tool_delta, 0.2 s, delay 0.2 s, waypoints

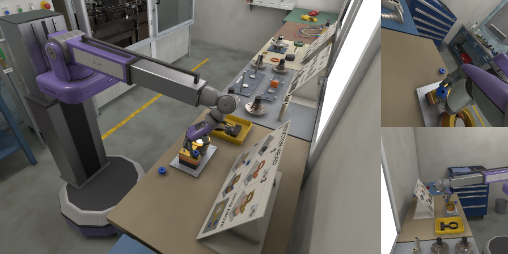R 48 639 645, 3 100 -3, -99 2 -15, 21, tips 15 29 122, 24 65 123, 6 65 122, -8 29 64, -17 31 56. Camera 1594, 3 62 78, 100 -4 0

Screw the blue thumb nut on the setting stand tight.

R501500499500499500485t504514495i498490497m500496499r500500500l500500501
